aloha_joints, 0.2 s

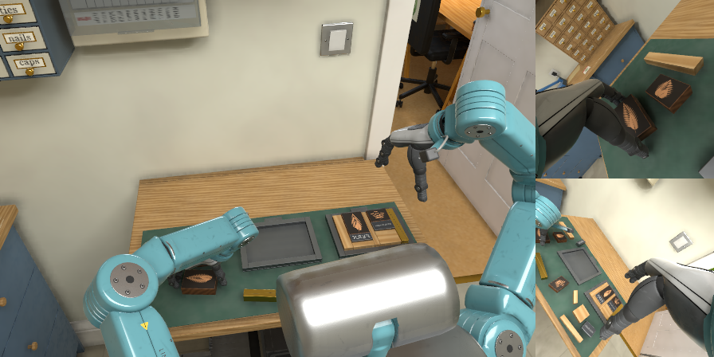R joints 150 57 -67 110 106 -116 58, 385 -270 1213, 0 0 -100, 100 0 0, 96, tips 15 -12 123, 21 106 124, 4 106 125. L joints 130 10 -117 90 90 -95 134, 570 112 914, 0 0 -100, -49 -87 0, 96, tips 15 9 124, 21 -102 125, 4 -102 125. Torso joints 177. Camera -67 227 1729, 70 -33 -63, -45 -89 -3
[2.274, 0.172, -2.045, 1.572, 1.563, -1.661, 2.334, 1.00, 0.015, 0.009, 0.124, 0.021, -0.102, 0.125, 0.004, -0.102, 0.125, 2.613, 0.997, -1.176, 1.928, 1.843, -2.018, 1.008, 1.00, 0.015, -0.012, 0.123, 0.021, 0.106, 0.124, 0.004, 0.106, 0.125, 0.177]

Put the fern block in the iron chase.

[2.269, 0.173, -2.048, 1.573, 1.558, -1.657, 2.337, 1.00, 0.015, 0.009, 0.124, 0.021, -0.102, 0.125, 0.004, -0.102, 0.126, 2.612, 0.998, -1.176, 1.928, 1.843, -2.017, 1.008, 1.00, 0.015, -0.012, 0.123, 0.021, 0.106, 0.124, 0.004, 0.106, 0.125, 0.177]
